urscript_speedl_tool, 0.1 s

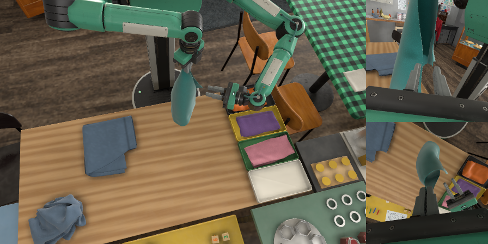R 43 774 568, 0 100 0, 65 0 76, 2. L 151 955 581, -94 14 30, 31 0 95, 24. Base. Camera 1293, 3 91 41, 100 -3 0

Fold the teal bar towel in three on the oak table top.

speedl(in_tool([0.000, 0.000, 0.000, 0.00, 0.00, 0.00]), a=5) # right
rq_move(249) # right
speedl(in_tool([0.000, 0.000, 0.000, 0.00, 0.00, 0.00]), a=5) # left
rq_move(199) # left
set_base([0.000, 0.000, 0.00])
